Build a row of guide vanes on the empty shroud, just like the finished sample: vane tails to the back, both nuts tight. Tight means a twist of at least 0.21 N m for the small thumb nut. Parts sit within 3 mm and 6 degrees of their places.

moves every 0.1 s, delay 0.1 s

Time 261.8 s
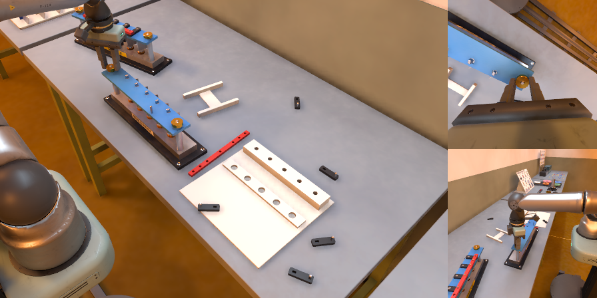C546 R418667492500600500403500524031e356598427

R500500500
hold
R500500500500488500500
R500500500500466500500
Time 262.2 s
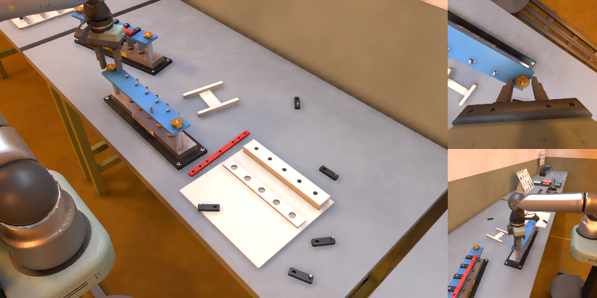C546 R418667492500600500402500522038e356599427

R500500500500451500500e508485496
R500500500500447500500
R500500500500459500500
R500499500500480500500
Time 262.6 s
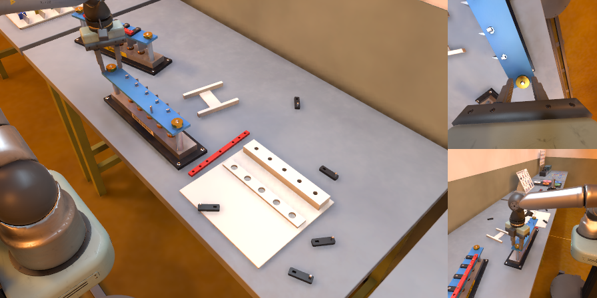C546 R418667492500600500412500453038e359592425

hold
hold
R500500500500501500462
hold
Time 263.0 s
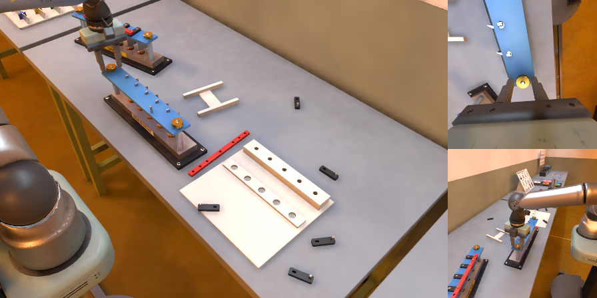C546 R418667492500600500417500444036e360590425

hold
hold
R501500501500513500500e496507502
R501500501500535500500
R501500501500550500500e490517505
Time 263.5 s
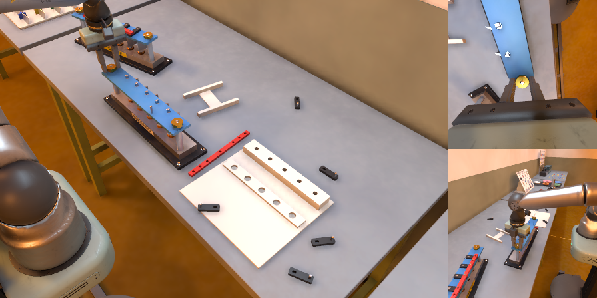C546 R418667492500600500413500451029e360591425

R501500500500554500500
R501500500500542500500
R501501500500520500500
hold
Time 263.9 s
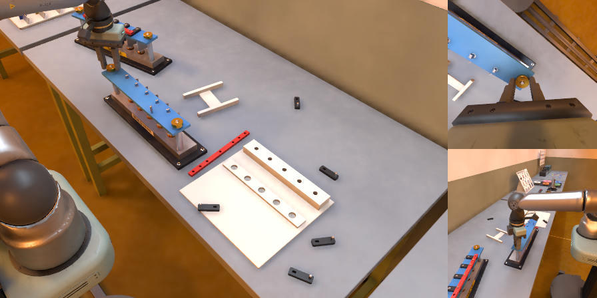C546 R418667492500600500402500520029e357598427

hold
R500501500500500499514
R500501500500500499510
R500500500500500500500
